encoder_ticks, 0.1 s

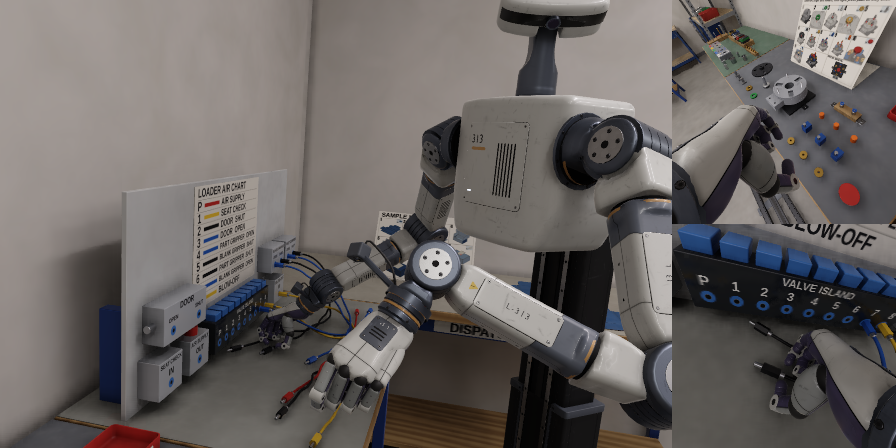R joints -28 39 2 91 1 -33 90, 376 -498 8, 31 19 -93, 54 -84 0, 12, tips 17 28 106, 17 66 107, 6 44 74, -10 40 66, -21 39 60. L joints 14 32 -28 120 6 -84 79, 523 197 228, 20 -29 -93, -82 -57 0, 18, tips 17 -24 106, 17 -70 107, 6 -44 74, -10 -40 66, -22 -39 60. Torso joints 937. Base. Camera 804 788 574, -41 -90 -16, -91 41 7
1734,2488,2073,3088,2055,1669,3075,12,17,28,106,17,66,107,6,44,74,-10,40,66,-21,39,60,2205,2413,1726,3415,2122,1088,2944,18,17,-24,106,17,-70,107,6,-44,74,-10,-40,66,-22,-39,60,937,0,0,2048

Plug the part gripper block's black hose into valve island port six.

1750,2472,2067,3055,2041,1689,3071,10,17,28,106,17,64,107,6,44,74,-10,40,66,-21,39,60,2205,2414,1726,3416,2122,1089,2944,19,17,-23,106,17,-70,107,6,-44,74,-10,-40,65,-22,-39,60,937,0,0,2048
